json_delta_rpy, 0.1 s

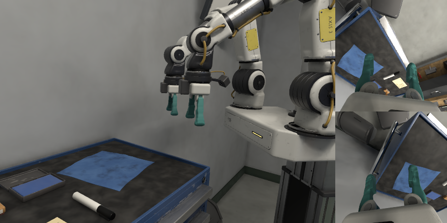R 388 -104 176, 0 0 -100, 0 100 0, 72. L 378 140 203, 0 0 -100, 0 100 0, 72. Camera 562 727 334, -18 -96 -19, -98 18 5

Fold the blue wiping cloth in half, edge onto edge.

{"right": {"position": {"x": 5.6, "y": 5.3, "z": -4.8}, "rotation": {"roll": 0.0, "pitch": 0.0, "yaw": 3.5}, "grip": 0.44}, "left": {"position": {"x": 12.4, "y": -0.6, "z": -4.8}, "rotation": {"roll": 0.0, "pitch": 0.0, "yaw": 3.5}, "grip": 0.44}}
